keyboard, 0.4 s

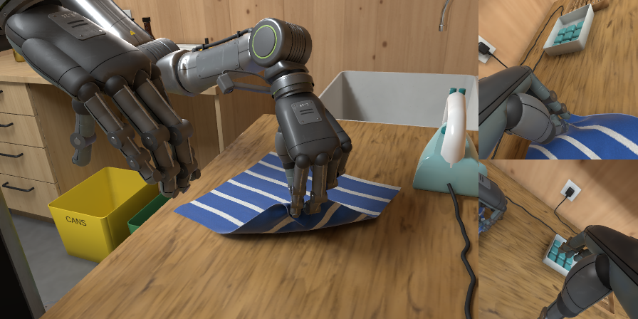R -128 185 398, 0 100 0, 91 0 -41, 114, tips 18 -13 147, 25 124 148, 5 125 149, -15 125 145, -33 123 122. L 70 345 548, 0 100 0, -29 0 96, 0, tips 18 -44 148, 29 -58 149, 7 -58 150, -12 -51 66, -26 -50 60. Camera 410, -3 43 90, 100 7 0

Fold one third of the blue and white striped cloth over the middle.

L> a15 r11 w21 q6
